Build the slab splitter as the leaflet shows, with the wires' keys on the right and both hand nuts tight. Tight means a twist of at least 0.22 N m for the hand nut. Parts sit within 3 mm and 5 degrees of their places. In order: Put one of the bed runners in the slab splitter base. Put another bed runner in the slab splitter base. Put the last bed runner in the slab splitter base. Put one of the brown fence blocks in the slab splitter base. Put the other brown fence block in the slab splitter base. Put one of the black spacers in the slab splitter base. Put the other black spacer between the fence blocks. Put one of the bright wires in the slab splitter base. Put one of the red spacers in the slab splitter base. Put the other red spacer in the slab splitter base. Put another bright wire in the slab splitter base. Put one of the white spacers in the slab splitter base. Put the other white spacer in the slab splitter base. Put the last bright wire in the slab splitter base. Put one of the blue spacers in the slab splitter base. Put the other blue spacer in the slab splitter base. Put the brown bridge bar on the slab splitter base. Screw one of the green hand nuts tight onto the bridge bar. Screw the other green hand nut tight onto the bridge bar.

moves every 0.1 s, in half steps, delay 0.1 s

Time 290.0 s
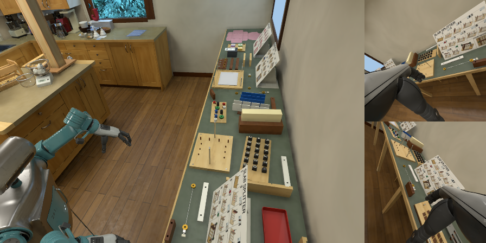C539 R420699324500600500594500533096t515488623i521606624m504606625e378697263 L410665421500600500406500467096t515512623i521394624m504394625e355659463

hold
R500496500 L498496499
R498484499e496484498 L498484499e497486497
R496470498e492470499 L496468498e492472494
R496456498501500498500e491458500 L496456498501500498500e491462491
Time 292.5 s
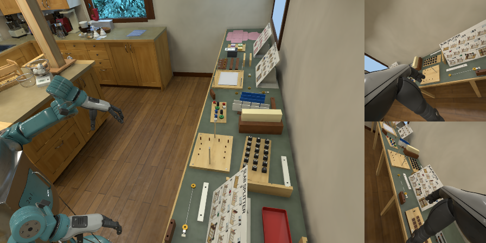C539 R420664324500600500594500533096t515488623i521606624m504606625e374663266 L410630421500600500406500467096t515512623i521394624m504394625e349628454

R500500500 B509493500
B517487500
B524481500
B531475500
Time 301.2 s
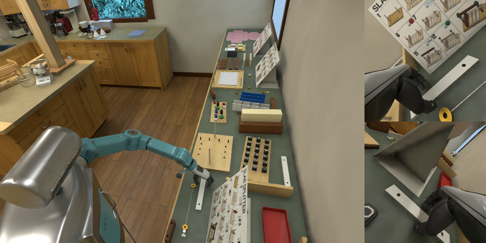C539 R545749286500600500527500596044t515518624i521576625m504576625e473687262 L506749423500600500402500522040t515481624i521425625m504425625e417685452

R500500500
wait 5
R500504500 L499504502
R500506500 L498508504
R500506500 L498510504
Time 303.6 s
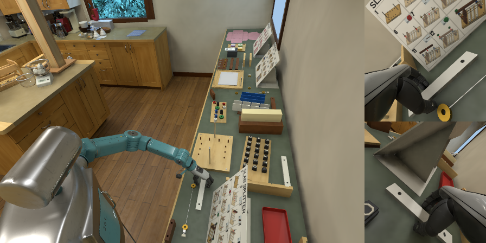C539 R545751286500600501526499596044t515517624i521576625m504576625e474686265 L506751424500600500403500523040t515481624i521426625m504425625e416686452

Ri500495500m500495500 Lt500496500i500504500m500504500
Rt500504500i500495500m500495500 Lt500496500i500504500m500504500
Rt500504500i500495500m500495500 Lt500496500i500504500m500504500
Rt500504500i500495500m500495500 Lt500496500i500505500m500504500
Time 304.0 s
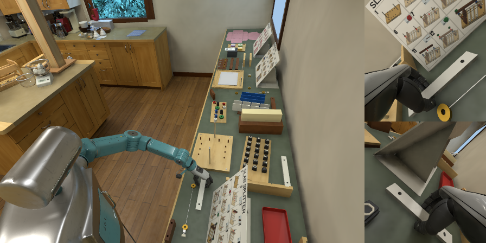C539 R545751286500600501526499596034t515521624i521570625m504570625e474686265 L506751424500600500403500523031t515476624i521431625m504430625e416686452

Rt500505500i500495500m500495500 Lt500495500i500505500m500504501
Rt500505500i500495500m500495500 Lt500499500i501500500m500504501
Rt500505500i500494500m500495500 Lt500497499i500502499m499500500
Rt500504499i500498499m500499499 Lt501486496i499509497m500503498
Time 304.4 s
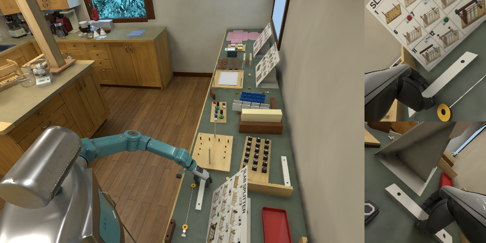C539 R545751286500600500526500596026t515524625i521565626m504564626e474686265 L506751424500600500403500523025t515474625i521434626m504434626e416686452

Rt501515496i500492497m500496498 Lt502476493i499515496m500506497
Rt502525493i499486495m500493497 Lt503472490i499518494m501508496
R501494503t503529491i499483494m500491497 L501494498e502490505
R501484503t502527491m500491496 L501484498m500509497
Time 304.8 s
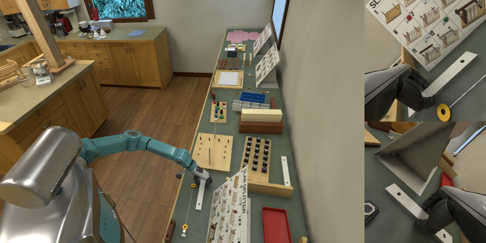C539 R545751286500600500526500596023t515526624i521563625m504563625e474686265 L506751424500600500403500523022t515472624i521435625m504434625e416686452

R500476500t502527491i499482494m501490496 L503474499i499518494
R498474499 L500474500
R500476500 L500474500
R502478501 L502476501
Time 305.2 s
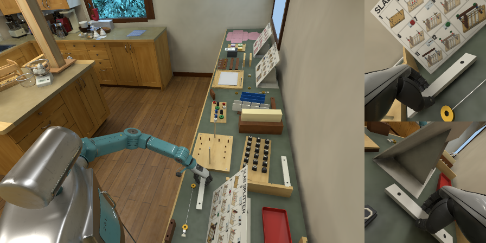C539 R545746286500600501527500596022t515526624i520563626m505563625e473686262 L506747424500600501403500523022t515472624i520435625m504434625e416683454

R502484501 L500484500
hold
hold
hold
hold
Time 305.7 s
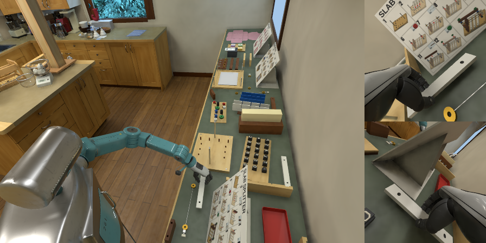C539 R546744286500600501526499596022t515526624i520563626m505563625e473686261 L506744424500600500403500523022t515472624i520435625m504434625e416682454

hold
Lt502474491
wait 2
R490476483 L500478496
R480452467 L497458492
R471442463 L493448490
R466446469500500500500 L491450490
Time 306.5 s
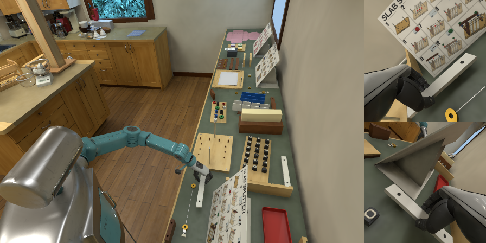C539 R544739283500600501527499596022t515526624i520563626m505563625e470686255 L506740423500600500403500523022t515472624i520435625m504435625e416680455

R460448478e462488437 L491452485500506500500
R455450482e460484438 L491452481500514500500
R449452486e457482444 L490454478500522500500
R446454489 L488454477498526499500
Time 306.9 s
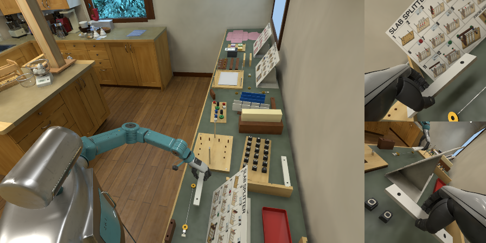C539 R535728277500600500527500596022t515526624i520563626m505563625e463684242 L504729420500600501404500527022t515472624i520435625m504435625e416676458

R445456495 L487458475497528501500
R444458499 L486460472499528502500t501474491
R444458503 L486460467500528500500
R442460507 L482462466500528500500
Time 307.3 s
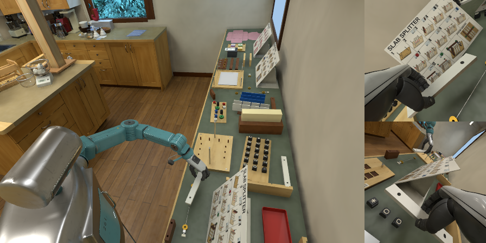C539 R524718276501600500527500596022t515526624i520563626m505563625e453678231 L501720414500600500411500546022t515472624i520435625m504435625e416672459

R440464512500494500500 L481464465500528500500
R441470515500490500500 L481468465500528500500
R442472518502488501500 L481472463500528500500
R440472521501486503500e474460480 L482472461499528502500
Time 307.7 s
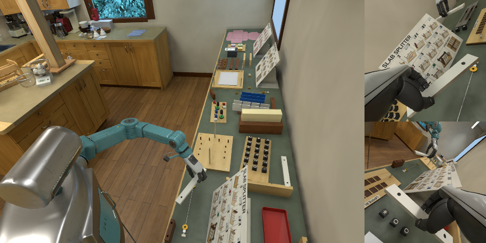C539 R511711278501600500523500597022t515526624i520563626m505563625e445669223 L497713407501600500423501563022t514472624i520435625m504434625e417670458

R439474523499486502500e476498489 L480472461499528502500
R441476524500486500500 L480474462500528500500
R439478528502486501500 L479476460500528500500
R440478532500486500500 L479474458500528500500
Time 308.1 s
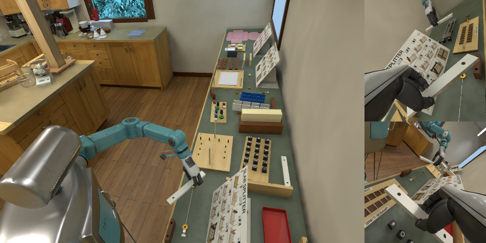C539 R498705283501600500513500599022t515526624i520563626m505563625e440666220 L493707399501600500437500578022t514472624i520435625m504434625e420668457

R439482534500488500500 L479476460499528502500
R440484537499488502500 L480478461499528502500
R441486539499486502500 L481482459500528500500e520488485
R443488538500486500500 L480484461500526500500
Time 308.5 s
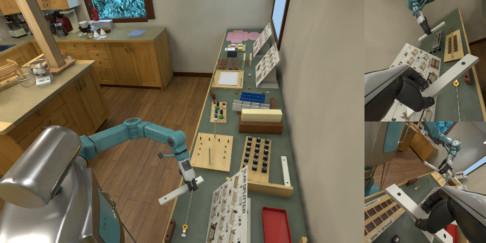C539 R485701291501600500504500600022t515526624i520563626m505563625e437671220 L489702390501600500455500589022t514472624i520435625m504434625e424666454

R463492523502492501500 L487488475500516500500
hold
hold
L502502501499500502500
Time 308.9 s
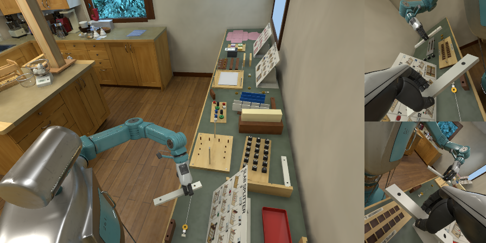C539 R477699296501600500498500600022t515526624i520563626m505563625e437671220 L486700384501600500467500594022t514472624i520435625m504434625e426665452

hold
L500500500
hold
B501503498
B502509496
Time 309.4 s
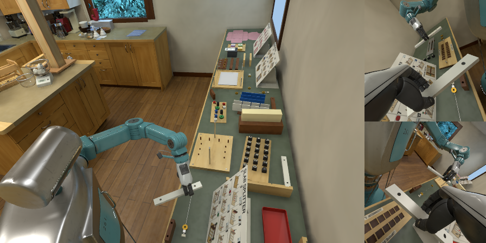C539 R478699296501600500498500600022t515526624i520563626m505563625e437671220 L486700384500600500467500594022t514472624i520435625m504434625e426665451

B504515493
B507521490
B509527487
B510532484
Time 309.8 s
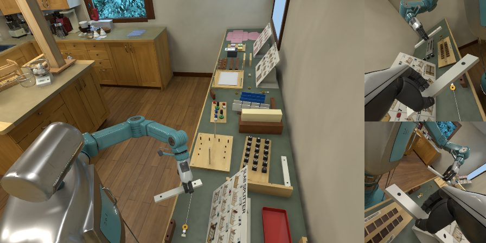C539 R476699300501600500500500600022t515526624i520563626m505563625e434671225 L487700388500600500469500595022t514472624i520435625m504434625e428665457

B512537481
B513542479
B515547477
B517551475
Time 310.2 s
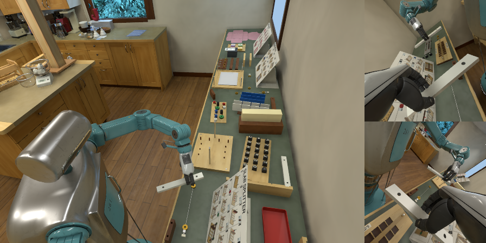C539 R473699312501600500506500600022t515526624i520563626m505563625e427671239 L489700399500600500474500597022t514472624i520435625m504434625e434665471

B518555473
B519558471
B520561469
B521563468
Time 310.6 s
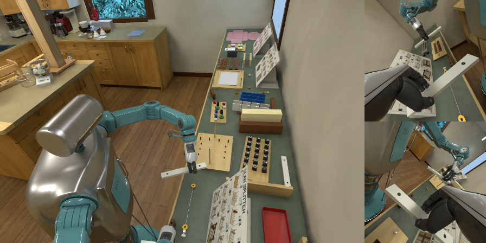C539 R471699330501600500514500599022t515526624i520563626m505563625e419671261 L493700416500600500482500598022t514472624i520435625m504434625e445665491

B521565468
B522566467
B523567466
Lt503474491i500518494m501510496 B523568466
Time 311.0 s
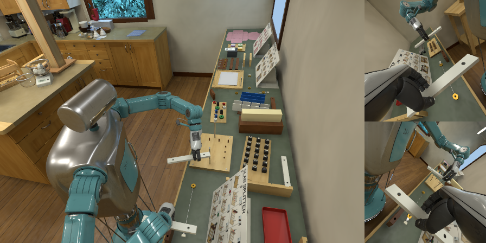C539 R469699351501600500524500597022t515526624i520563626m505563625e410671288 L500700434500600500492500600022t514472624i520435625m504434625e460665515

B522568467
B522566467
B522565467
B521563468
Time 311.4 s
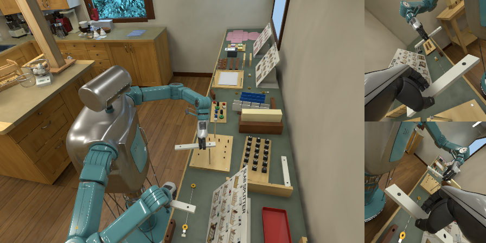C539 R470699374501600500534500594022t515526624i520563626m505563625e405671317 L510700453500600500503500600022t514472624i521435625m504435625e478665537

B520561470
B519558471
B518555473
B516551475
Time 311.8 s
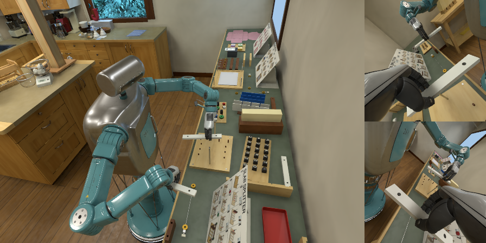C539 R473699394501600500543500590022t515526624i520563626m505563625e402671343 L520700469500600500512500599022t514472624i521435625m504435625e496665556

R500500500 B515546477
B513542479
B512537481
B510532484
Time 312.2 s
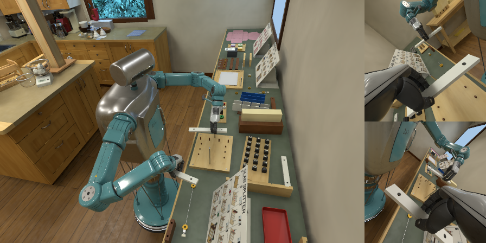C539 R476699409501600500549500587022t515526624i520563626m505563625e402671364 L529700481500600500520500598022t514472624i521435625m504435625e511665569

Lt504474491 B508527487
B506521490
B505515492
B503509495
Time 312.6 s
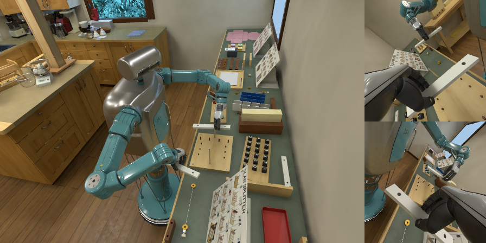C539 R478699418501600500553500585022t515526624i520563626m505563625e403671376 L534700487500600500524500597022t515472624i521435625m504435625e521665576

hold
hold
hold
hold
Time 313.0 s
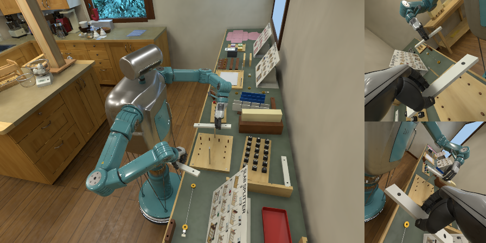C539 R479699419501600500554500584022t515526624i520563626m505563625e403671378 L535700488500600500525500597022t515472624i521435625m504435625e522665577

hold
hold
hold
hold
L499530493499500502500
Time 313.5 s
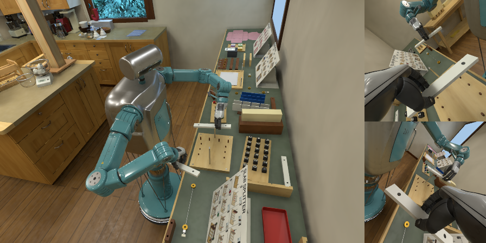C539 R479699419501600500554500584022t515526624i520563626m505563625e403671378 L535700488500600500525500597022t515472624i521435625m504435625e522665577

L498560486499500506500
L497576481499502508500
L500576480497502507500
L500576485498502505500
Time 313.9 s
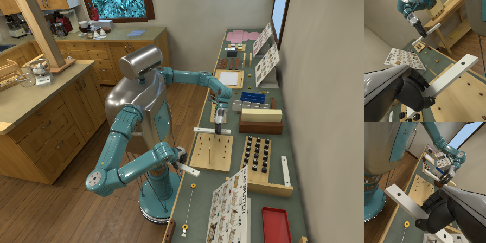C539 R479699419501600500554500584022t515526624i520563626m505563625e403671378 L535710486497600499525502597022t515472624i521435625m504435625e522671575

L501576487498500505500
L500576489
L500578491e489530484
L501576494
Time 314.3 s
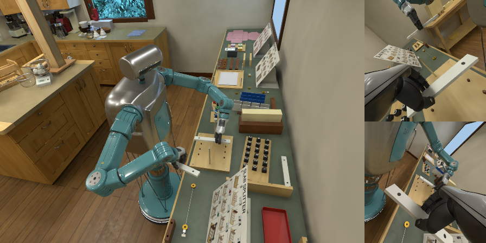C539 R479699419501600500554500584022t515526624i520563626m505563625e403671378 L535726482493600498525504597022t515472624i521435625m504435625e519680571

L500570496500500500500
L499544497
Ri500482493m499491496 L500514500
L500500500
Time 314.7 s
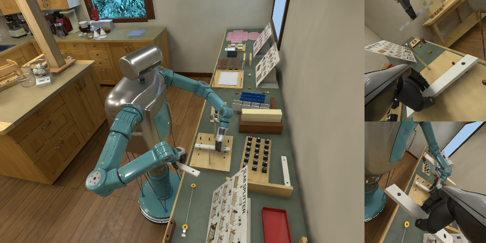C539 R479699419501600500554500584022t515526624i520563626m505563625e403671378 L535740481492600498525504597022t515472624i521435625m504435625e517685568

hold
hold
Rt502528490m501492497
hold
hold
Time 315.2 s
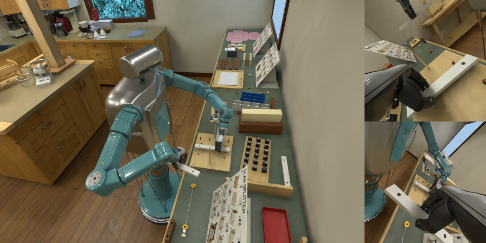C539 R479699419501600500554500584022t515526624i521563625m503563625e403671378 L535741481493600498525504597022t515472624i521435625m504435625e516685568

hold
L503504499
L503510499
L501514498
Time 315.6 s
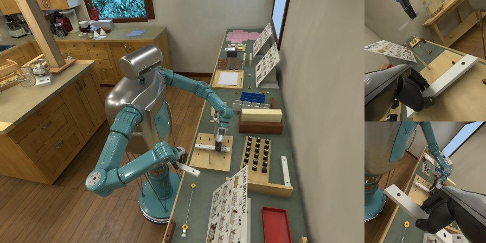C539 R479699419501600500554500584022t514526624i521563625m504563625e403671378 L535741481493600498525504597022t515472624i521435625m504435625e516685568

L501512498500502500500
L501508498
hold
hold
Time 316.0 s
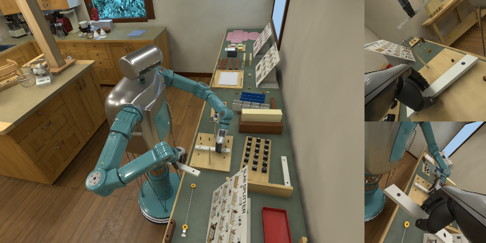C539 R479699419501600500554500584022t514526624i521563625m504563625e403671378 L535743481493600498526504596022t515472624i521435625m504435625e516686567

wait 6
L500502500
L502506501
L502508501
L502510501
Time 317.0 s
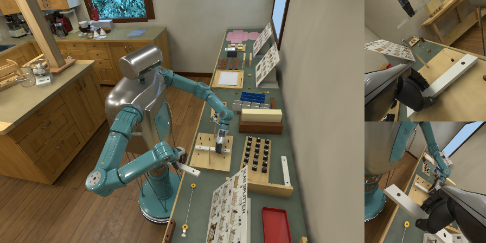C539 R479699419501600500554500584022t514526624i521563625m504563625e403671378 L535744481493600498526504596022t516472624i521435625m504435625e516687567

L500510500
L500506500
hold
hold
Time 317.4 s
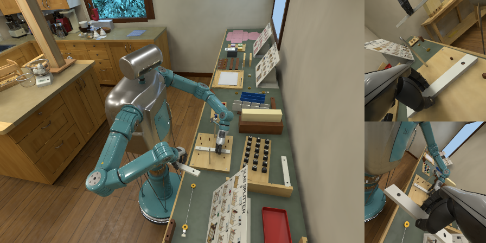C539 R479699419501600500554500584022t514526624i521563625m504563625e403671378 L535746481493600498526504596022t516472624i521435625m504435625e515687566

Rt504527490
hold
hold
hold
hold
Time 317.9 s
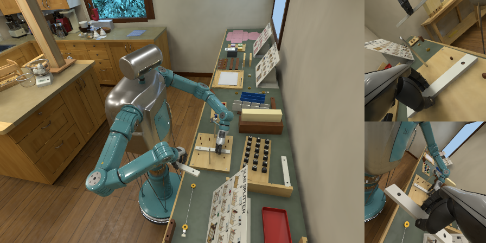C539 R479699419501600500554500584022t515526624i521563625m504563625e403671378 L535746481493600498526504596022t516472624i521435625m504435625e515687566

L501502498
L499504497t501480494i500514496m500507498
Lt500493498i500505499m500502499
Lt500501500i500499500m500499500
Lt500501500i499499500m500499500
Lt500502500i500498500m500498500
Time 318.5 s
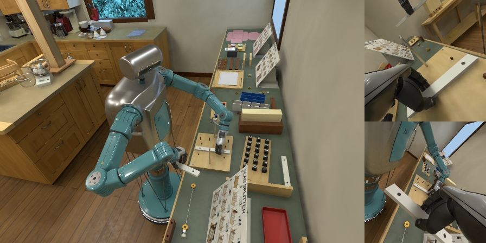C539 R479699419501600500554500584022t515526624i521563625m504563625e403671378 L535746481493600498526504596025t516474624i521434626m504434625e515687566

Lt500502500i500498500m500498500
Lt500506500i500494500m500494500
Lt499508500i500494500m500494500
Lt499508500
Lt499507500
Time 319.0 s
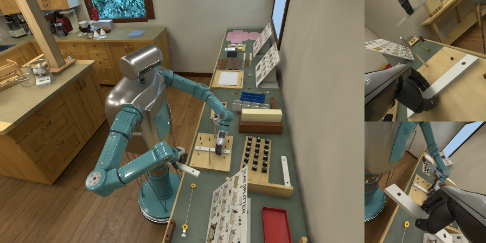C539 R479699419501600500554500584022t515526624i521563625m504563625e403671378 L535746481493600498526504596033t516477624i521429626m504429625e515688566

hold
hold
L501466498t500503501
L500426496
